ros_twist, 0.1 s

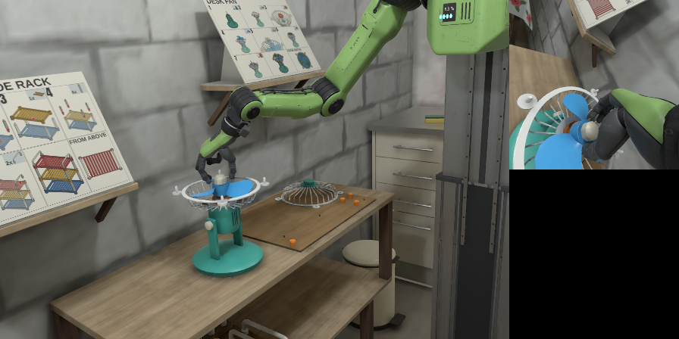R 477 -474 256, -24 -13 -96, 68 -73 -7, 48, tips 15 15 124, 24 78 125, 6 79 125, -10 40 66. Base. Camera 1194 503 613, -63 -73 -27, -74 67 -7

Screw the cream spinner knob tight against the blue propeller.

twist: {linear: {x: 0.000, y: 0.000, z: 0.000}, angular: {x: -0.02, y: 0.03, z: 0.09}}
gripper: {position: 0.048}
thumb: {thumb_x: 0.000, thumb_y: 0.000, thumb_z: 0.000}
index: {index_x: 0.000, index_y: 0.000, index_z: 0.000}
middle: {middle_x: 0.000, middle_y: 0.000, middle_z: 0.000}
ring: {ring_x: 0.000, ring_y: 0.000, ring_z: 0.000}
cmd_vel: {linear: {x: 0.000, y: 0.000}, angular: {z: 0.00}}
